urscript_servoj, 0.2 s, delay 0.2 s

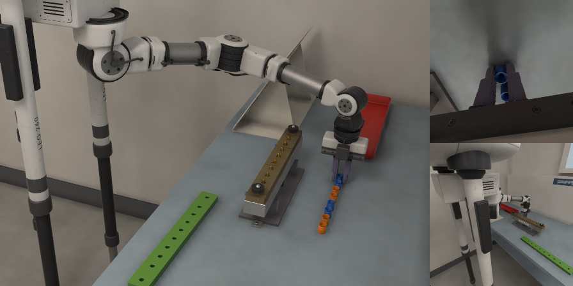R joints -54 84 96 72 95 82 72, 829 188 17, 1 1 -100, 100 -2 1, 17. Torso joints 674. Base. Camera 919 -1130 797, -28 83 -47, 94 34 3
servoj([-0.9398, 1.4585, 1.6746, 1.2561, 1.6547, 1.4339, 1.2647])
rq_move(216)
set_torso([0.674])
set_base([0.000, 0.000, 0.0000])

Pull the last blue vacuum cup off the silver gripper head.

servoj([-0.9412, 1.4577, 1.6753, 1.2579, 1.6554, 1.4325, 1.2638])
rq_move(169)
